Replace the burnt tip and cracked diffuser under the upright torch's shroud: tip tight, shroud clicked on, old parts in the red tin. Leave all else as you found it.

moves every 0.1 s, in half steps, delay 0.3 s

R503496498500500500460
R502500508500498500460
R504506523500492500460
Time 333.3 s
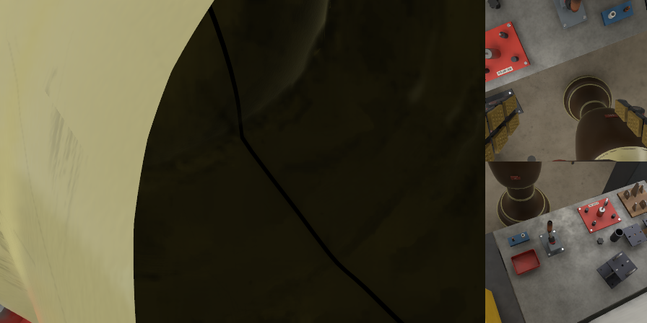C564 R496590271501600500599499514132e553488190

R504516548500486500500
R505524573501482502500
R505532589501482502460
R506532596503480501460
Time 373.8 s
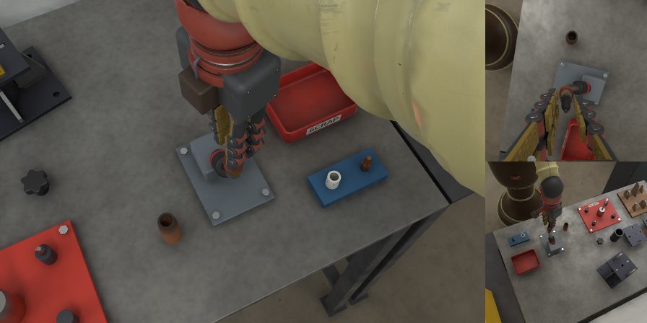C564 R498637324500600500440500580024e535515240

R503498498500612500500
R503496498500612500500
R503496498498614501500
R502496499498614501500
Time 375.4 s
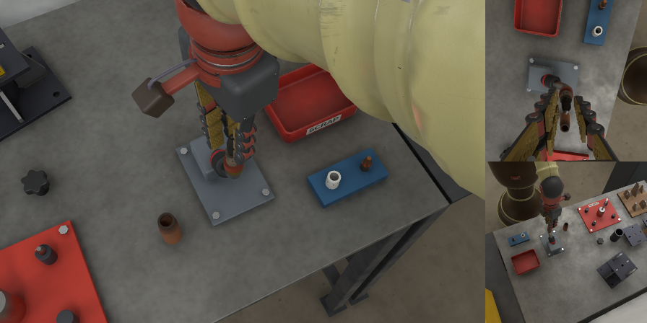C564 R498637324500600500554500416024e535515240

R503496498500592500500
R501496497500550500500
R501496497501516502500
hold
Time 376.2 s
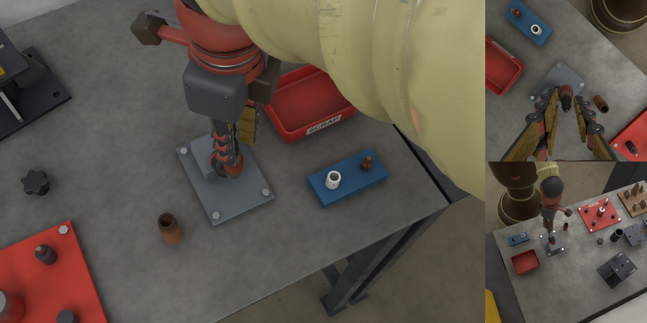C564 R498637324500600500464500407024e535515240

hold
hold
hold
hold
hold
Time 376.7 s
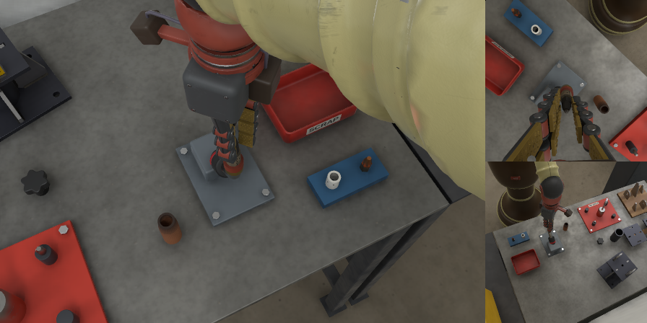C564 R498637324500600500464500407014e535515240

R503496498500500500495
hold
R503496498500478500500
R503496498502436499500
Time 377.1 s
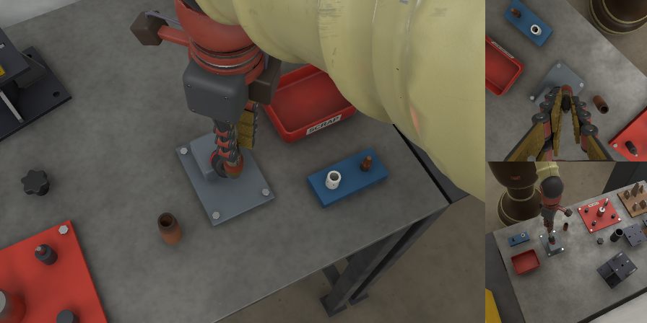C564 R498637324500600500464500407012e535515240

R502496499502402499500
R502496499500388500500
R502494499500386500500
R502494499503386501500
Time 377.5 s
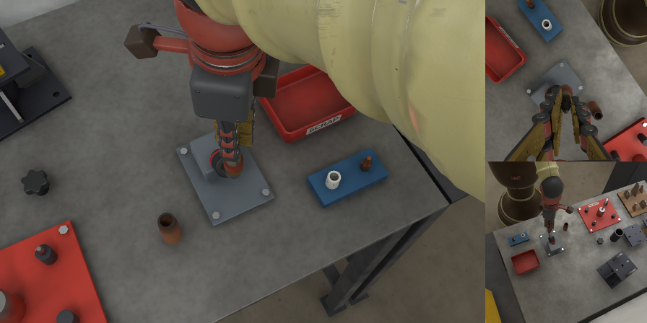C564 R498637324500600500492500400012e535515240

R502494499503384501500
R502494499501384502500
R502494499501386502500
R502494499503386501500
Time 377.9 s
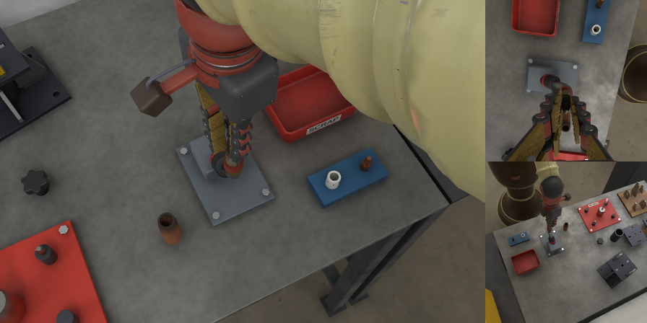C564 R498637324500600500567500426012e535515240

R502494499503386501500
R502494499501386502500
R502494499500386500500
R502492499503384501500
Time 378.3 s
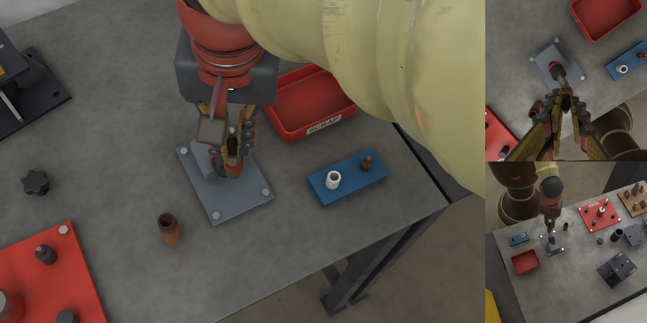C564 R498637324500600500600500499012e535515240

R502492499503384501500
R502492499501386502500
R502492499500386500500
R501492497503386501500
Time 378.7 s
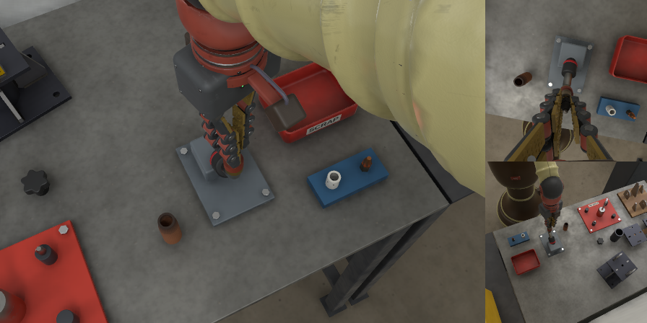C564 R498637324500600500568500573012e535515240

R501492497503386501500
R501492497501386502500
R503492498500386500500
R503492498502386499500
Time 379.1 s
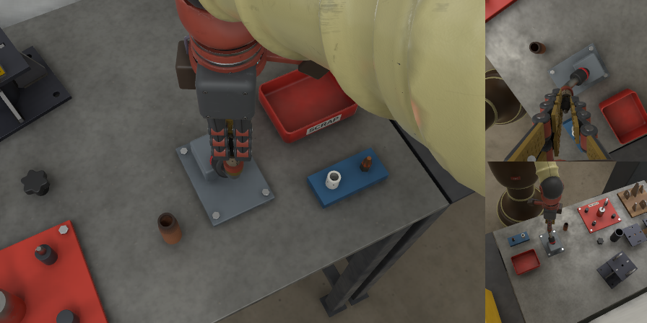C564 R498637324500600500494500600012e535515240

R503490498503384501500
R503490498501384502500
R503490498500406500500
R502498496500450500500
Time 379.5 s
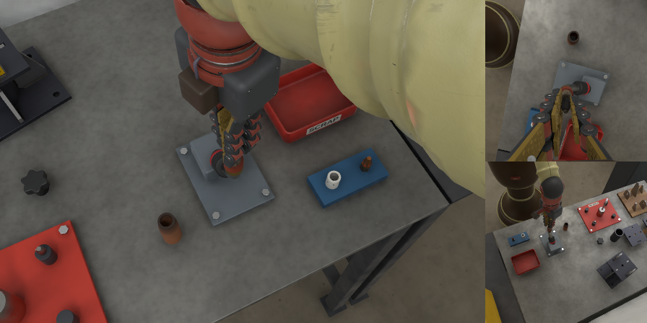C564 R498637324501600500423501564012e535515240

hold
hold
R503496498500500500500
R503488498
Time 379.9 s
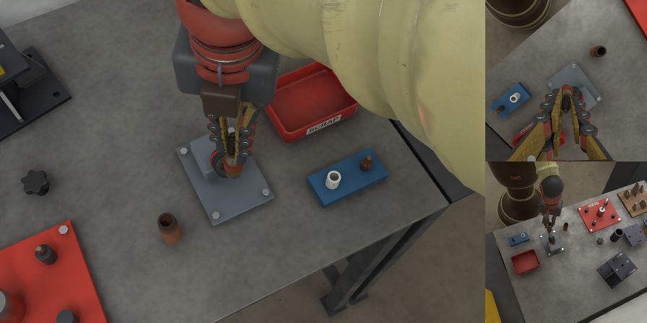C564 R498636324500600500401500515012e535515240

R503472498
R508458507500504500500
R521454520500512500500
R537464541500522500500
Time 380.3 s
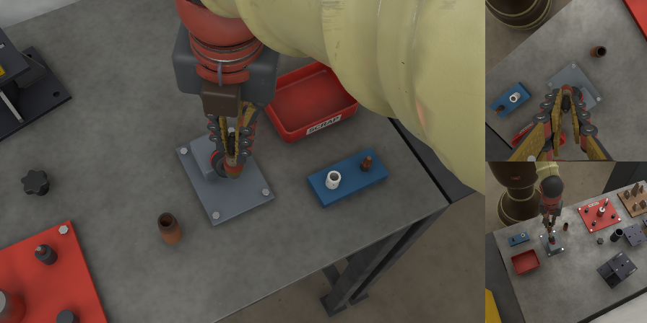C564 R498635324500600500401500515012e535515240

R556486563500534500500
R568504579500544500500
R574510587500546500500
R574508587502546499500
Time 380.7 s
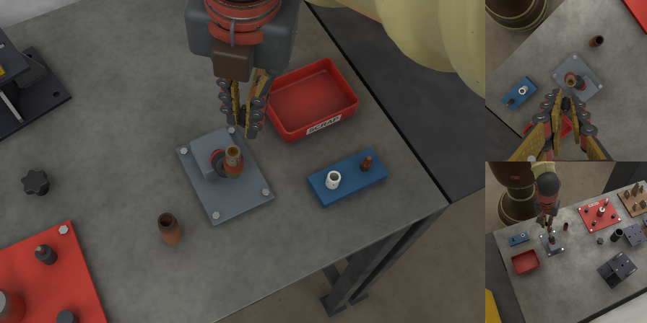C564 R503627330500600500403500526012e537513240

R574512582502546499500
R570522580502546499500
R565542574503546501500
R556564563503546501500
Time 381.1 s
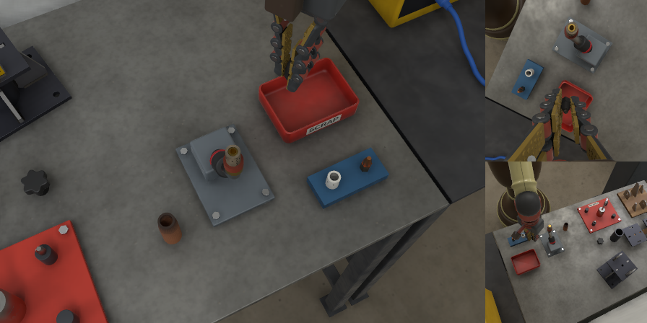C564 R517630348500600499417501556012e542521252

R542586545502546499500
R527592528503540498500
R513586511503530498500
R504566500503518501500
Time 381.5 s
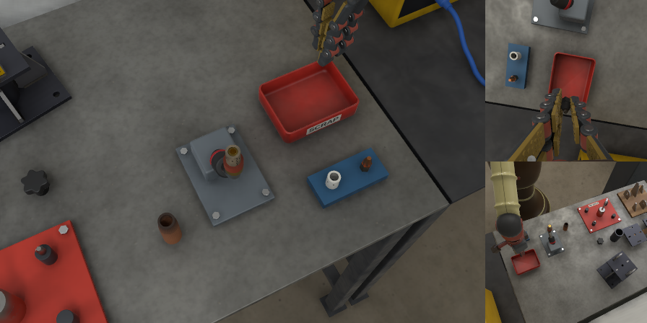C564 R530641362499600499440501580012e547534264

R500544496
R501524497
R501508497
hold
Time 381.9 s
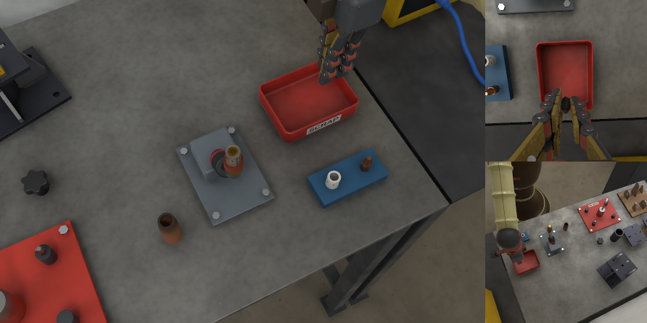C564 R532658365500600499456501590012e548544270

hold
hold
R502514499
R502534499
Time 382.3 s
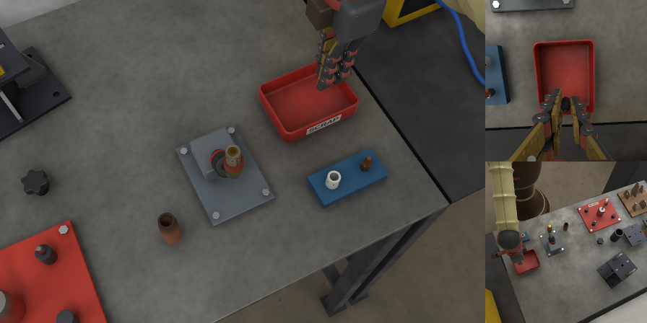C564 R532660365500600500456500590012e548545271

R502546496
R503542498502500499500
R502530496
R501518497
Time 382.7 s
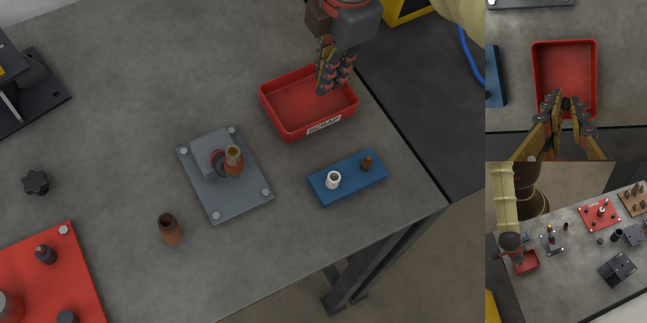C564 R532665365500600499456501590012e548548272

hold
R502500496
hold
hold
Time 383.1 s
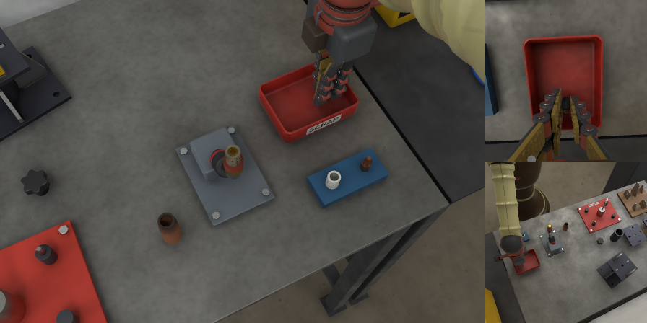C564 R532671365500600500456500590012e547551273

R502496499500500500519
hold
hold
hold
hold
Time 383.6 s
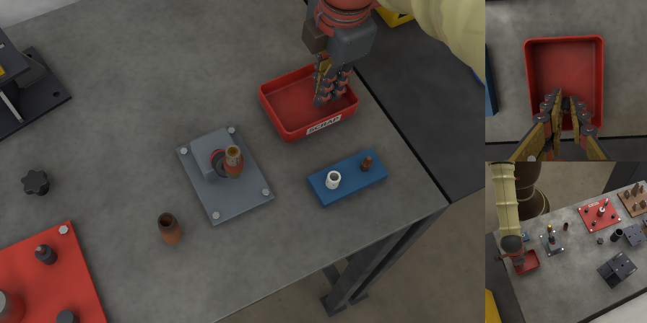C564 R532671365500600500456500590012e547552273

hold
R502494496
R502478496
R502458496
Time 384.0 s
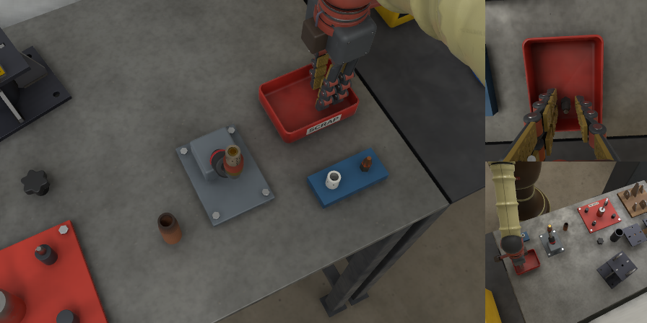C564 R532671365500600500456500590031e547552273

R502428499
R501406497
R500392496
R497390490
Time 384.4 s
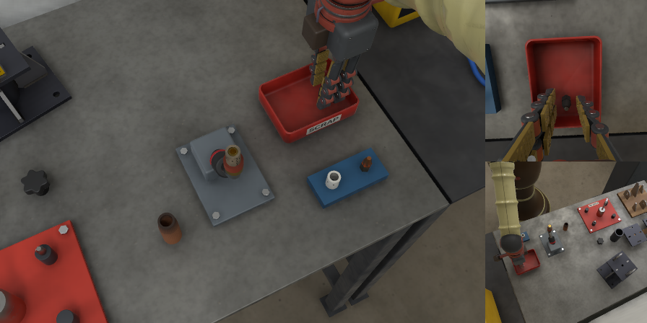C564 R532668365500600500456500590031e547549272

R485394478
R472404463
R456428442
R445448428
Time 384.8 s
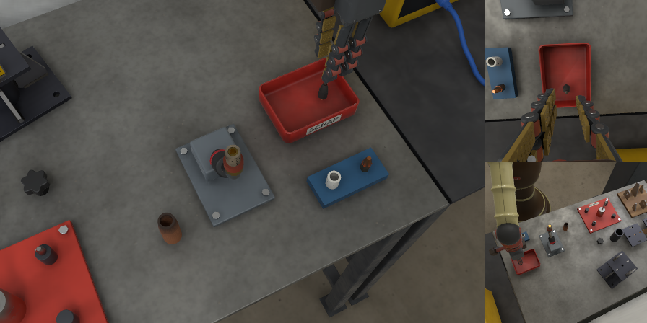C564 R532648365500600501456500590031e548539267

R437472416
R434486416498500501500
R433498414
R434498416
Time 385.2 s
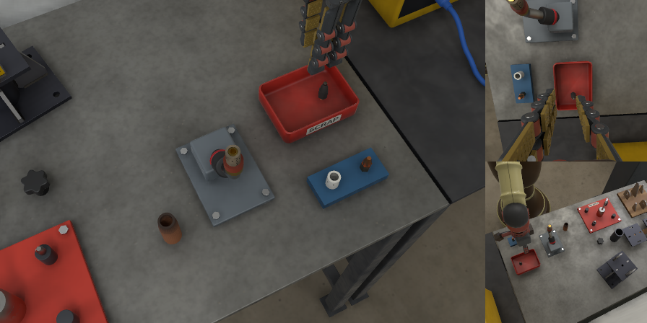C564 R523633354501600501456500590031e545526257

R438496418
R443498424
R457510440
R469528458
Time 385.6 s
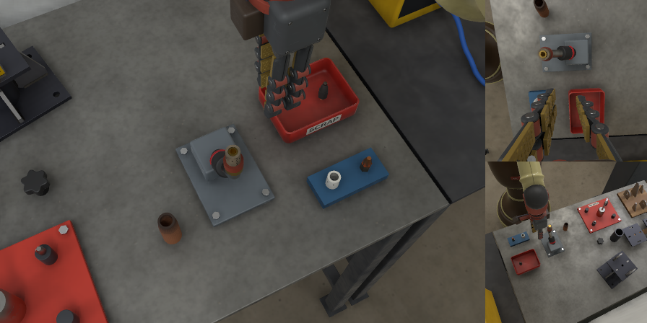C564 R509632337501600501456500590031e539517246

R485542478
R497546490
R503538498
R503524498
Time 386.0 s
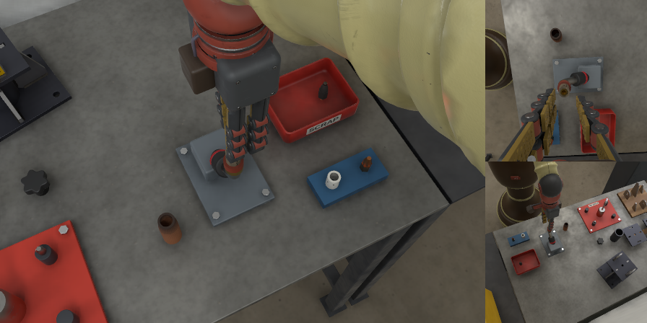C564 R498634324501600501456500590031e535514239

R502510496
hold
hold
hold
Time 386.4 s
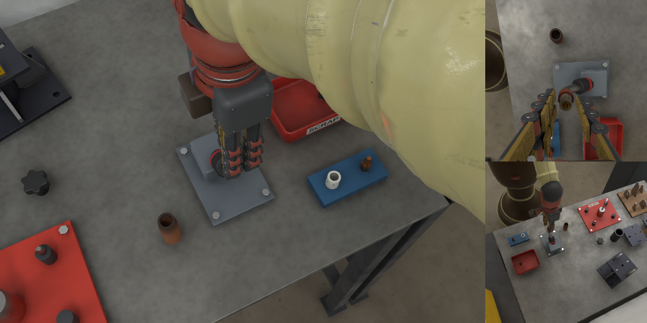C564 R498643324500600500456500590031e534517242

R502496499500500500481
hold
hold
hold
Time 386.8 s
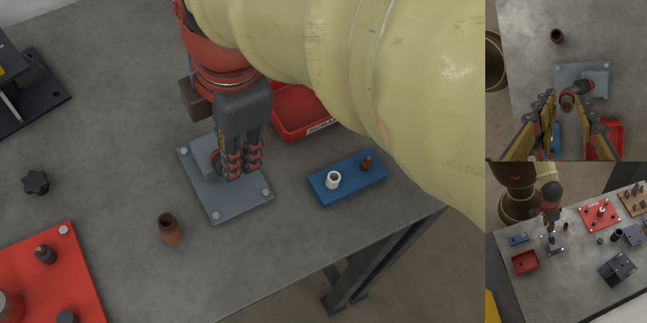C564 R498643323500600500456500590031e534518242

R503496498
hold
hold
hold
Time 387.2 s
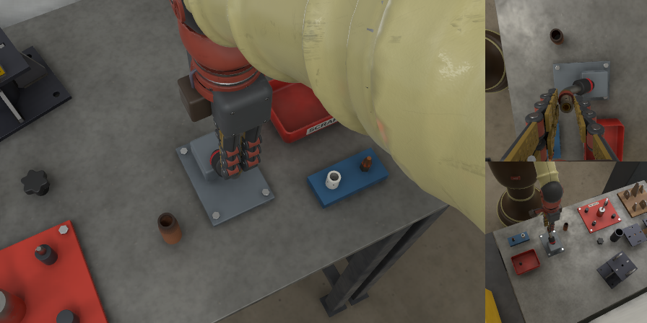C564 R498643324500600500456500590020e534518242

R503494498
R503484498
R503468498
R504444500
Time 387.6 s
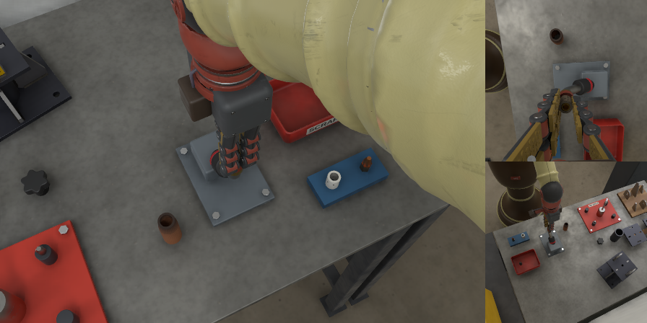C564 R498643324500600500456500590017e534518242

R507432505
R518444524
R530468545
R544494569
